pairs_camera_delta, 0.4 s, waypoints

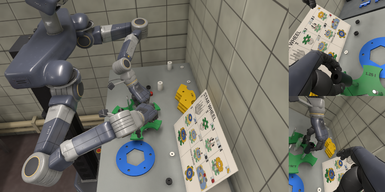R 3 105 844, 16 56 81, 40 -79 47, 96, tips 15 -12 123, 24 106 124, 6 106 126, -10 40 66, -21 39 60. L -15 66 1061, 9 72 69, -73 -42 53, 25, tips 15 -26 124, 24 -66 125, 6 -67 125, -10 -42 56, -22 -41 51. Base. Camera 974, -7 -72 -69

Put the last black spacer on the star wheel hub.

R: position x=+0 y=+0 z=+0 thumb thumb_x=+0 thumb_y=+0 thumb_z=+0 index index_x=+0 index_y=+0 index_z=+0 middle middle_x=+0 middle_y=+0 middle_z=+0 ring ring_x=+0 ring_y=+0 ring_z=+0 little little_x=+0 little_y=+0 little_z=+0 | L: position x=+0 y=+6 z=+6 grip=-15 thumb thumb_x=+2 thumb_y=-22 thumb_z=-7 index index_x=-2 index_y=+13 index_z=-4 middle middle_x=+0 middle_y=+10 middle_z=-4 ring ring_x=+0 ring_y=+1 ring_z=+1 little little_x=+0 little_y=+0 little_z=+0 | base forward=+0 left=+0 turn_left=+0.0
